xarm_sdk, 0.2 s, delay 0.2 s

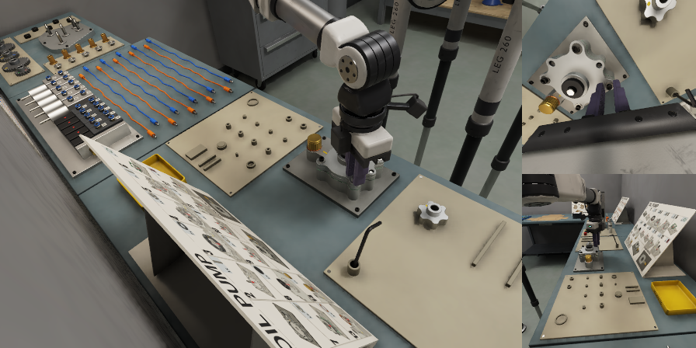R 600 208 67, 0 0 -100, 23 97 0, 16. Base. Camera 923 521 527, -28 -65 -71, -85 51 -13
arm.set_servo_cartesian([600.5, 207.8, 66.8, -179.7, 0.0, 166.9])
arm.set_gripper_position(127)
base.move(0.0, 0.0, 0.0)

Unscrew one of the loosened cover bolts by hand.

arm.set_servo_cartesian([601.1, 208.6, 66.6, -179.7, 0.0, 138.3])
